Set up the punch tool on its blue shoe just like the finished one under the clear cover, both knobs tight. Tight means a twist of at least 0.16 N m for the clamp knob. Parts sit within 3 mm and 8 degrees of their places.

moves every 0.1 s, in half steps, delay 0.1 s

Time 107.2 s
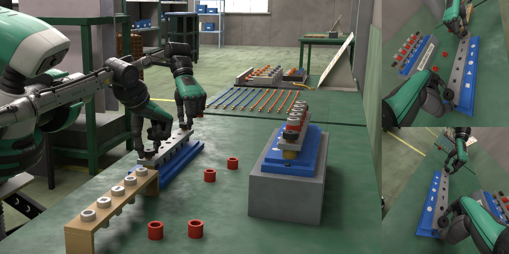C516 R476584506500600499549501587022t514521624i515572625m507544570r491540561l479539556e401556436 L498585569499600501451499587022t516480624i515427625m507457572r490460564l478461556e441560656

R499498502502390501500t501502500i500498500m499500503r499500505l500500504e574518554 L498498499501394498500t499497500i500502500m500499502r500500502l501500503
R499500502502390501500t501504500i500496500m500500502 L500500500501396498500t499496500i500504500e512460473
R500500500502392501500 L500500500503398500500t500496500
R500498500500408500500t500504500i500496500r500500501e559496573 L500498500503412500500t500496500i500504500
R499498502499430502500i500496500 L500500500503432500500t501501500i500504500
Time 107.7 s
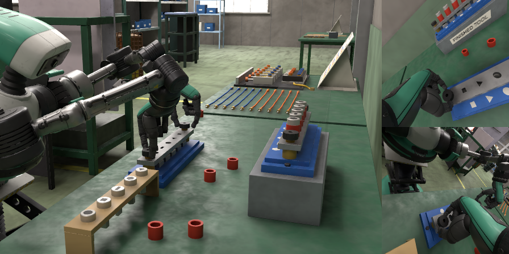C516 R476584506500600501453499588017t515525624i515570625m506543574r490540566l479539560e419561450 L498585569500600499401500511019t514477624i515430625m507456574r490460566l479461559e442552653

R499498502499460502500t500503500i500496500 L499498502503460500500t501500500i501500500
R499500502i501496499 Lt502492499i501506499m500500499r500500499
Rt501513497i502487496m500500498r500501498l500500498 Lt502481495i502516495m500500497r500500497l500500498
Rt502522493i503478492m500500497r500500497l501500497 Lt503471491i504525491
Rt502522493i503479493m500500497 L500498500500500500500m500500497r500500497l501500497
